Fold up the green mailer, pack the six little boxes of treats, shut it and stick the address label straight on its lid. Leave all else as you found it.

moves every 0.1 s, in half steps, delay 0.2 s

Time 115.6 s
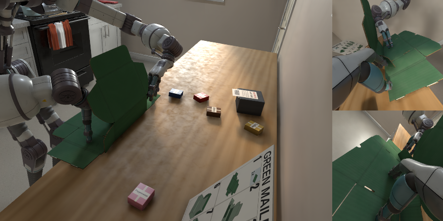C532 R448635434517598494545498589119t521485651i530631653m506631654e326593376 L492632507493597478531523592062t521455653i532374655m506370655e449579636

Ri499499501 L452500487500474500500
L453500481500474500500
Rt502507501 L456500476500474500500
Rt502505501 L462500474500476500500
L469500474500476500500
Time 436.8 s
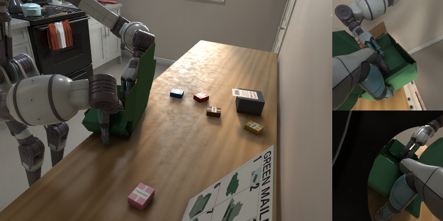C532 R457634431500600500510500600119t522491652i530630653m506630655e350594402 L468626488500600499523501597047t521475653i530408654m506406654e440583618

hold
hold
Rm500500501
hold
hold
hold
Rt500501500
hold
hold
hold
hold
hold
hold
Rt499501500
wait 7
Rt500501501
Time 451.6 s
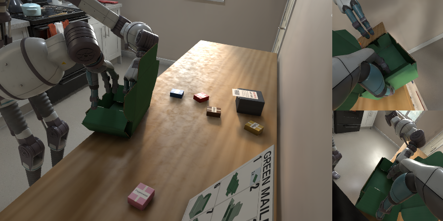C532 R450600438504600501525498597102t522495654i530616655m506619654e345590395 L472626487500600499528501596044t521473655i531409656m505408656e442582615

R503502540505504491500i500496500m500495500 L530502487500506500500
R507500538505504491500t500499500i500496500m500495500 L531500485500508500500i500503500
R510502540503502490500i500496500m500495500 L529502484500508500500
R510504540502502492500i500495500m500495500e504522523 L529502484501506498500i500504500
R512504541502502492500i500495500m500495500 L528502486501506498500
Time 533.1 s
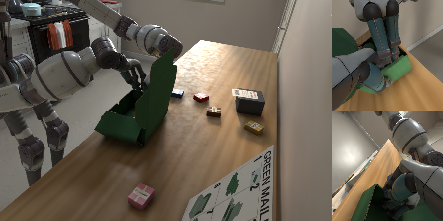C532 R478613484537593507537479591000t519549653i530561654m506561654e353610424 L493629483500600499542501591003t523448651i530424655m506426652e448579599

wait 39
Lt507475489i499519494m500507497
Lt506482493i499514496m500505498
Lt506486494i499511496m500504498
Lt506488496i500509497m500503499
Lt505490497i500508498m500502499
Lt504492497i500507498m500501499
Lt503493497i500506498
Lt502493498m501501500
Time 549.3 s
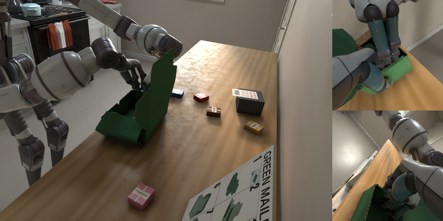C532 R478613484537593507537479591000t519549653i530561654m506561654e353610424 L493628483500600499542501591006t524450652i530423655m506425653e448579599

R500504500 Lt500499500i500501500m500500499
Li500501500m500500499
hold
Lm500501500
Li500502499
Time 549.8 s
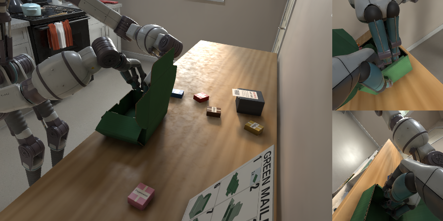C532 R478613484537593506537480591000t519550653i530561654m506561654e354610424 L493628483500600499542501591008t524451653i530422656m506424653e449579599

Lt499499499
Lm500501500
Lt499498499i500503499
Lm500501500
Lt500498499
Lm500501500
Lt500498499i499503499
hold
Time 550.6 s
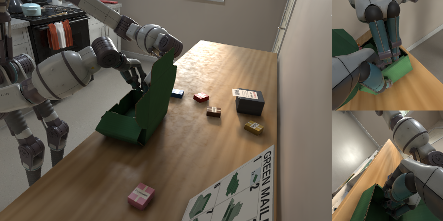C532 R478613484537593506537480591000t519550653i530561654m506561654e354609424 L493628483500600499542501591006t523451652i530423655m506425654e449579599

Lt500497499m500501500
L499504502
hold
hold
Lt500497500i501503500
Lm500501499
hold
Lt501497499i500504499
hold
hold
L500502500
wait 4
R500506500 Li499504498
R500510500
R500512500 Lm500502500
R500514500 Li500504499
R500516500
R500520500 Lt501497499
R500522500
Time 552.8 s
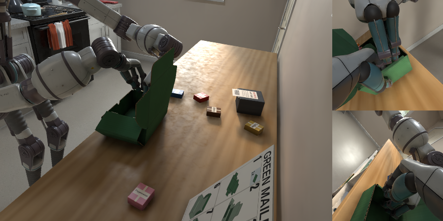C532 R478613484537593506537479591000t519549653i530561654m506561654e353610424 L493628483500600499542501591006t523450652i530423655m506425653e448579599

R500524500
Lm501501499
Lt502497499
Rt503504500i500502500m500502500 Li500504500
Rt503504499i500501499 Lm500501499
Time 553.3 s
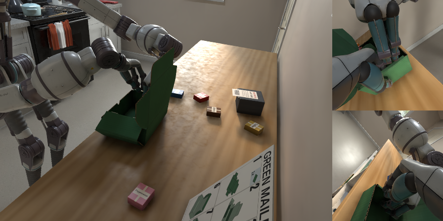C532 R478613484537593507537479591000t519549653i530561654m506561654e353610424 L492628483500600499542501591006t524450652i530423655m507425653e448579599

Ri500501500
Rt503506498i500498499m500499499
Rt503510497i500495498m500497498 Lm499501500
Rt504511497i500494498
Rt504512497i500494498 Lt501498499i501502499m499499500
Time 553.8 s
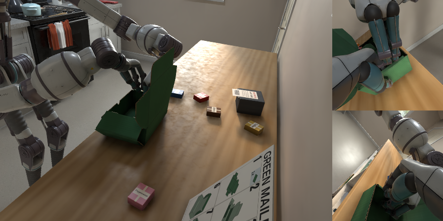C532 R477614484537593507537479591000t519551653i530562654m506563654e353610424 L492628483500600499542501591006t524451652i530424655m506425653e448579599

Rt504512496 Lt501499499i501500499m500497500
Rt504509497i500495498 Lt501500499m500497500
Li500499499
Rt504511496i500494497 Lm500501500
Rt504513495i499493497m500496498 L503490499t500500499
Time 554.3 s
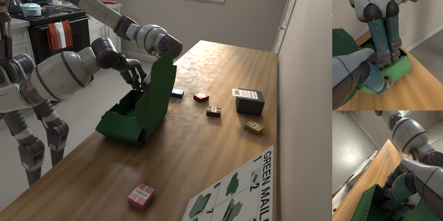C532 R477614484537593507537479591000t519551653i530562654m506563654e353610424 L492628483500600499542501591009t524451651i531422655m506422653e448579599

Rt504516494i499491496 L503480499t500501500i499500499m500503500
Rt505517494i499490496m501495498 L503476499
R503522499t505518494i500489496 L503478499t497509502i499500500m500498502
Rt505518493i500489495m501495497 L504480500t497506502i500498501
Ri500489495m500495497 L504480500t498500500i500501500m500499500
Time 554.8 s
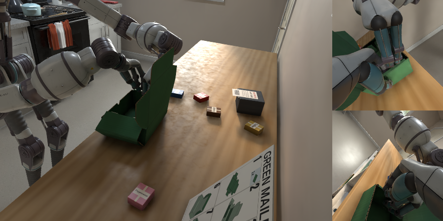C532 R477614484537593506536479591000t518552652i529562654m506563654e353610424 L492623483500600499543501591011t524454652i530421654m506424654e449577599

Rt505517493 Lt499503501i500501501m500501500
Rt505521492i499487495m500494497 Li500503500
Ri499486494
Rt506522491m501493497 L503502499
Rt505519492i499488494m501494497 Li500502500
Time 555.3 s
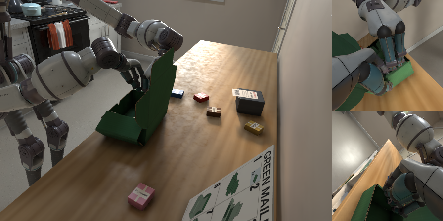C532 R478613484537593507537479591000t518553652i531562654m505563654e353610424 L492621483500600499542501591017t521460653i530422655m506423655e450576600

hold
Rt505521491i498487494
Rt506525489i498484493m501492496 L504500500
Rt506526489i499483493 Li500503499
Rt507527488i500482492
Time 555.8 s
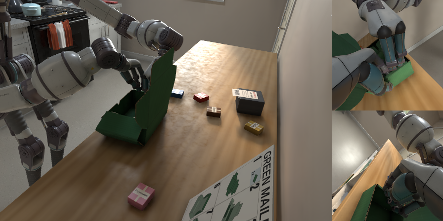C532 R477614484537593507537479591000t518554652i529562654m505563654e353610424 L492620483500600499542501591017t521461654i530422655m506423655e450576599

Rt506523490i498484493
Rt505518493i496490495m501493497 L503504499
Rt507519492i499488494m501492496
Ri498488494m501493496
Rm501492496
Rt506522490i498486493m501491495
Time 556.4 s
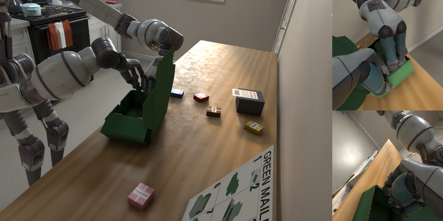C532 R477614484537593507537479591000t518556651i531561653m506564654e353610424 L493620483500600499542501591016t521461654i530424654m506424655e450576599

Rt507523489i498485492
Rt507524489i497484493m501490495
Rt506526487i494484492m501489494
Lt500503500i499499500m500497500
Rt507525488 Lt500507500i499494500m500493500
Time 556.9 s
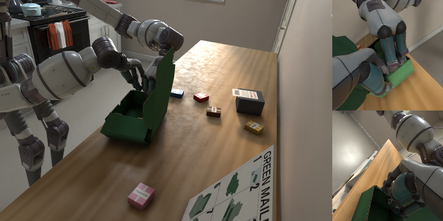C532 R477613485537593507537479591000t518557651i532559653m506564654e353610424 L493620483500600499542501591017t521461654i530423655m506424655e450576599

Ri496484492 Lt500509500i500489500m500490500
Lt500511500i500488500m500490500
Rt507525488 Lm500492500
Ri498484492 Li500496500m500496500
hold
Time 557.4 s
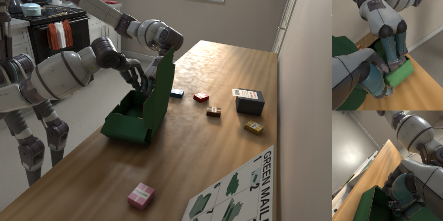C532 R477614484537593507536479591000t517558650i531559653m506565654e353610424 L492620483500600499543501591042t521473654i529410655m506411655e450576599

hold
Rm501488494
Ri500483491
Rt509524489i500484492
Rt509523489m502489494
hold
Rt509524489
R506516494t509525488i499483491m502488494
R506510494
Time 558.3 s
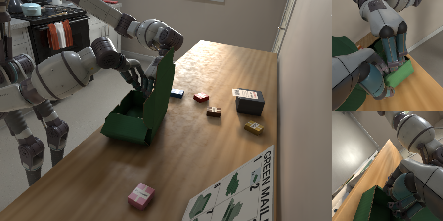C532 R477614485537593507536479591000t516558650i529560653m505565654e353610424 L493620483500600499542501591045t521474654i529409655m506409655e450576599

R504502493i499483491
R499494493
R499486493
R499482497
R499484497e505498503
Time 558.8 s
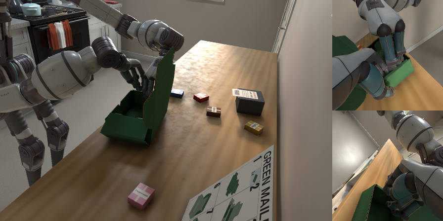C532 R478612483536593506537480591000t516558650i529560653m505566655e354609423 L493620483500600499543501591045t521474654i529409655m506409655e450576599

R499484497
R501488498
hold
R498502499
hold
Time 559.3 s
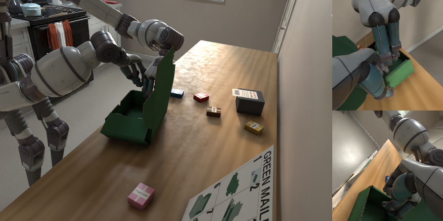C532 R478608482537593506537480591000t516558650i529560653m505566655e355608423 L493620483500600499542501591045t521474654i529409655m506409655e450576599

hold
hold
hold
L497504501
hold
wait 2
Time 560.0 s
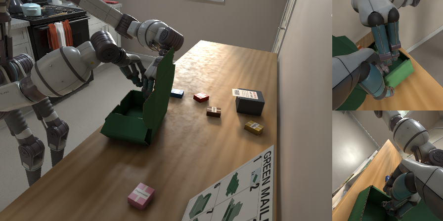C532 R477608482536593506537480591000t516558650i529560653m505566655e355608422 L493621483500600499542501591045t521474654i529409655m506409655e450576600

R485492478505496503500t509519491i500487494m501491495 Lt500503500i500498500m500498500
R470484456509494505500t507499499i501506500m500505498 Lt500506500i500495500m500494500
R467482440511492509500t506476503i501526503m500522502 Lt500509500i500492500m500491500
R471484441511492509500t504465504i501525502m501522500 Lt500510500i500490500m500490500
R479484438511492509500t504470504i500517501m501516500 Lt500511500i500489500m500490500
R485488437511492509500i500511500m501507499 Lt500511500i500489500m500489500
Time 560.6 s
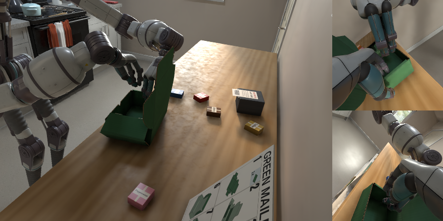C532 R471604472532594514533475591023t520539653i530580655m505584655e350606416 L493621483500600499543501591062t521483654i529401655m506400655e450576600

R493490434511492509500i500507500 L500506500503498499500t501511500i500489500m500489500
R499492436511492509500m500502500 L498510499503496499500t501511500i500489500m500489500
R502494435511492509500 L496514498503496499500t500511500i500490500m500490500
R504494434511492509500 L498514499503496499500m500493500
R504494434511494509500 L498514499503496499500
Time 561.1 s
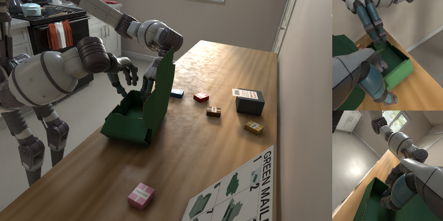C532 R468602457525594525528468591046t521524654i530591655m506591655e350601409 L493622483500600501541499591095t522499654i529384655m506384655e450577600

R502494435510494508500 L498512499503496499500
R497496435510492508500 L498514499503496499500
R496498436510492508500 L498512499503496499500
R496498436511492509500 L498514499503496499500
R496498436511492506500 L499512497504496497500
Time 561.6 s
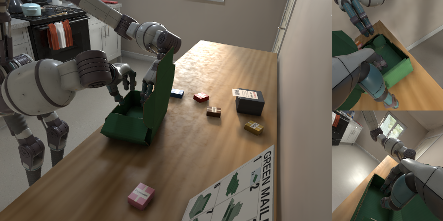C532 R468600440516592537524460589046t521524654i530591655m506591655e353595405 L492625483501600503537497593105t521505654i530380655m505379655e449578599

R500504438510496503500 L499512497504494497500
R502510442511500501500 L498512499
R502516446512500500500 L498512499501496498500e500498504
R504520447511500497500 L498512499503496499500
R505526450511500497500 L498512499503496499500
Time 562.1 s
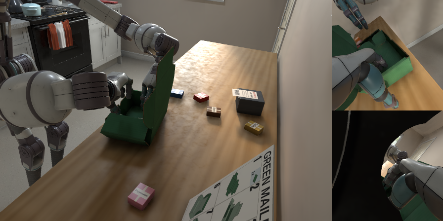C532 R468601424512587547522451584046t521524654i530591655m506591655e356591403 L492629482502600506534494594105t521505654i530380655m505379655e449578599

R506536455511500497500 L498514499503496499500
R507544463511500497500 L498512499
R508548468510500499500 L500510500
R510552478510500499500 L500512500
R509550487508500498500 L500512500
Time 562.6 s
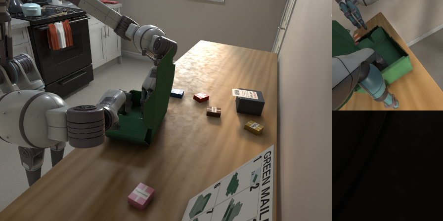C532 R469611412515580558520440578046t521524654i530591655m506591655e361589404 L491632482503600508530491595105t521505654i530380655m505379655e448579599

R506534494504500497500
L501512503
hold
hold
Lm500498501
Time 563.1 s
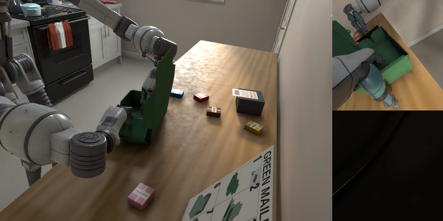C532 R471617410516577561519437575046t521524654i530591655m506591655e364589406 L491633482503600506531493595105t521505654i530380655m506380654e448579599

hold
R503500499
R505498498
Lm499498501
R503500499
hold
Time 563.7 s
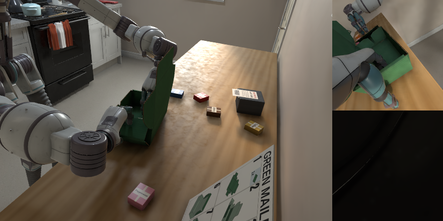C532 R471617410516578561519437575046t521524654i530591655m506591655e365589406 L492633482503600506530493595105t521505654i530380655m506380654e448579600

Lm499497501
R504512500504500500500
R509536500508500498500
R511534506
R510506515499500502500
R510490524488502505500m500497500
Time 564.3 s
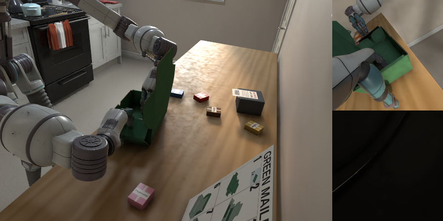C532 R472621410517575564518434573048t521524654i530591655m506594654e367588408 L491632482503600506530493595105t521505654i530380655m506380655e448579600

R512484527481502506500m500496500
R512484527476500507500 Lm499496500
R511486529471500507500m500499500
R511486534468500508500
R513486539468500508500m500501500
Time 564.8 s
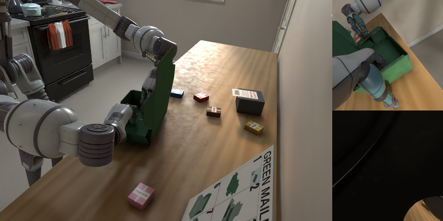C532 R474618416513584553521446581046t521524654i530591655m506590654e364590407 L491633482503600506531493595105t521505654i530380655m506379654e448579600

R515490540470500509500t500501499
R512498532471500507500
R507502524469500506500t500502499
R504504518468498508500
R502502513477496505500
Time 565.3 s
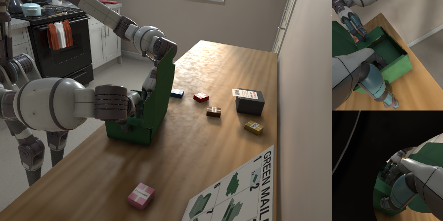C532 R477617425507596525524474593047t521524653i530591655m506591654e364588405 L491633482503600506531493595105t521505654i530380655m506379654e448579600

R502500505489498503500t501503500 L500510500
hold
Lm499496501
hold
R504506502496498500500t501502501
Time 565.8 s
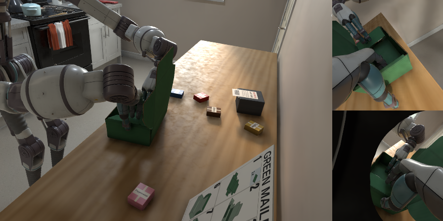C532 R477617426503599511523488597046t521525653i530591655m506591654e366587405 L491633482503600506531493595105t521505654i530380655m506379654e448579600

R504514505486496504500
R503520506484496505500t500501500
R504522505485496503500t500501500
R504526502490496501500
R502528501
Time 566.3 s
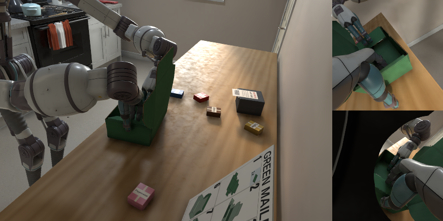C532 R477620427501600503521497598046t522525654i530591655m506591654e367586405 L491632482503600506531493595105t521505654i530380655m506379655e448579600

R500532500
R502534501
R503526499
R503514499t499502499
Lm500495501
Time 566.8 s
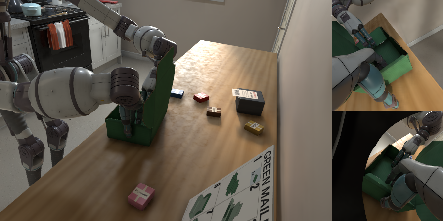C532 R477628427500600500520500598047t522524654i530591655m506591654e367588406 L491632482503600506531493595105t521505654i530380655m506380655e448579600

hold
Rt499503499
R501502498t500501500i500496500m500497500 Lm499495500
R500502496i500495500m500495500
R499502493t500500501i500498500m500495500
R499504490t500501500i500501500m500495500
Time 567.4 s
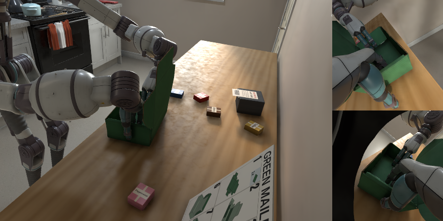C532 R477629426500600500520500598045t522523653i530588655m506589654e367588406 L492632482503600506530493595105t521505654i530380655m506379655e448579600

R500504488t500506499i500496499m500498499
R500504488t500506499i500495499
R500502488t500506499i500494499m500498499
R497502489 Lm499496500
R497502489t500503500i500496500 Lm499497500
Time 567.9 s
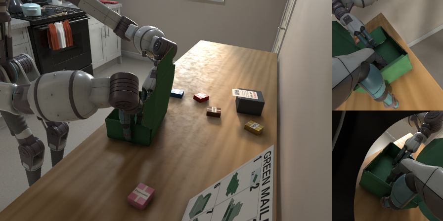C532 R476629424500600500520500598035t522530653i530585654m506585654e367587406 L492632482503600506530493595106t521505654i530380655m506378654e448579600

R499504490m500499500
R500504491t500502500i500496500m500499500 Lm500499501
Rt500502500i500496499m500498500
Rt500503499i500495499m500497500 Lm500500501
Rt500504499i500495499m500497500 Lm500501501
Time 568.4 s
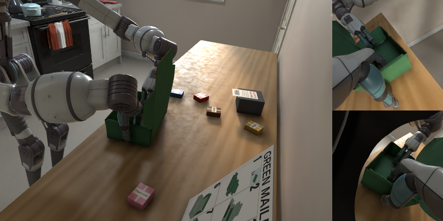C532 R476629422500600500520500598030t522533653i530583655m506583654e366587405 L492633482503600506530493595106t521505654i530380655m505376654e448579600

Rt500505499i500494499m500497500
Rt500505500i500494499 Lm500502500
Rt500505500i500494499m500497500
Rt500505499i500494499m500497500
Rt500507498i500494498m500496499 Lm500502501
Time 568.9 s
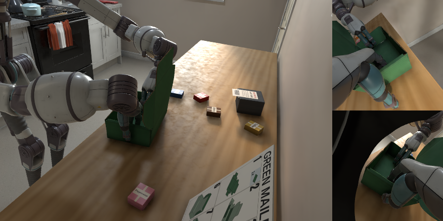C532 R476629422500600500520500598019t522538652i530577654m506579654e366587405 L492633482503600506530493595106t521505654i530380655m506377654e448579600

Rt500508498i500493498m500496499 Lm500503501
Rt501508498
Rt501509498i500495499m500498500 Lm500503501
Rt501510498i500495499m500498500
Rt501510498i500494499m500497500
